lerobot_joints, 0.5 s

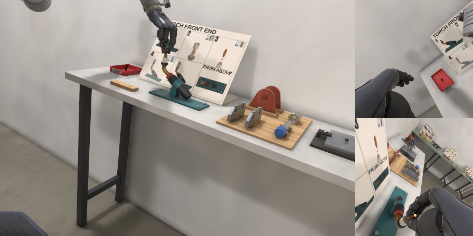R joints 27 96 -106 59 70 -104 124, 590 -328 1052, -1 -8 -100, -8 -99 8, 1, tips 15 39 124, 24 54 125, 6 55 125, -10 42 59, -21 41 53. L joints -44 74 22 89 -45 -116 -6, 520 31 1239, 0 0 -100, -100 0 0, 96, tips 15 12 123, 21 -106 124, 4 -106 125, -13 -107 122, -28 -104 102. Torso joints 655. Base. Camera -280 -977 1211, 79 50 -36, 58 -80 15
{"right_j1.pos": 26.7, "right_j2.pos": 96.1, "right_j3.pos": -106.5, "right_j4.pos": 59.4, "right_j5.pos": 69.5, "right_j6.pos": -103.5, "right_j7.pos": 124.2, "right_grip.pos": 1, "right_thumb_x.pos": 14.9, "right_thumb_y.pos": 38.7, "right_thumb_z.pos": 124.4, "right_index_x.pos": 23.9, "right_index_y.pos": 53.9, "right_index_z.pos": 125.1, "right_middle_x.pos": 6.2, "right_middle_y.pos": 54.7, "right_middle_z.pos": 125.3, "right_ring_x.pos": -9.9, "right_ring_y.pos": 41.8, "right_ring_z.pos": 58.6, "right_little_x.pos": -21.4, "right_little_y.pos": 41.2, "right_little_z.pos": 53.1, "left_j1.pos": -44.1, "left_j2.pos": 74.5, "left_j3.pos": 22.5, "left_j4.pos": 88.9, "left_j5.pos": -45.0, "left_j6.pos": -115.6, "left_j7.pos": -5.8, "left_grip.pos": 100, "left_thumb_x.pos": 15.0, "left_thumb_y.pos": 12.0, "left_thumb_z.pos": 123.1, "left_index_x.pos": 21.1, "left_index_y.pos": -105.7, "left_index_z.pos": 124.2, "left_middle_x.pos": 4.0, "left_middle_y.pos": -106.2, "left_middle_z.pos": 125.3, "left_ring_x.pos": -12.5, "left_ring_y.pos": -106.9, "left_ring_z.pos": 121.5, "left_little_x.pos": -28.1, "left_little_y.pos": -104.4, "left_little_z.pos": 102.2, "t1.pos": 654.7, "forward.pos": 0.0, "left.pos": 0.0, "turn_left.pos": 0.0}

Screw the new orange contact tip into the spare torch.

{"right_j1.pos": 26.7, "right_j2.pos": 96.1, "right_j3.pos": -106.5, "right_j4.pos": 59.5, "right_j5.pos": 69.5, "right_j6.pos": -103.5, "right_j7.pos": 124.2, "right_grip.pos": 19, "right_thumb_x.pos": 15.0, "right_thumb_y.pos": 29.2, "right_thumb_z.pos": 124.1, "right_index_x.pos": 24.8, "right_index_y.pos": 64.5, "right_index_z.pos": 124.9, "right_middle_x.pos": 6.3, "right_middle_y.pos": 64.4, "right_middle_z.pos": 125.0, "right_ring_x.pos": -9.9, "right_ring_y.pos": 40.7, "right_ring_z.pos": 65.0, "right_little_x.pos": -21.5, "right_little_y.pos": 40.2, "right_little_z.pos": 57.5, "left_j1.pos": -44.1, "left_j2.pos": 74.5, "left_j3.pos": 22.5, "left_j4.pos": 88.9, "left_j5.pos": -45.0, "left_j6.pos": -115.6, "left_j7.pos": -5.8, "left_grip.pos": 100, "left_thumb_x.pos": 15.0, "left_thumb_y.pos": 12.0, "left_thumb_z.pos": 123.1, "left_index_x.pos": 21.1, "left_index_y.pos": -105.7, "left_index_z.pos": 124.2, "left_middle_x.pos": 4.0, "left_middle_y.pos": -106.2, "left_middle_z.pos": 125.3, "left_ring_x.pos": -12.5, "left_ring_y.pos": -106.9, "left_ring_z.pos": 121.5, "left_little_x.pos": -28.1, "left_little_y.pos": -104.4, "left_little_z.pos": 102.2, "t1.pos": 654.7, "forward.pos": 0.0, "left.pos": 0.0, "turn_left.pos": 0.0}
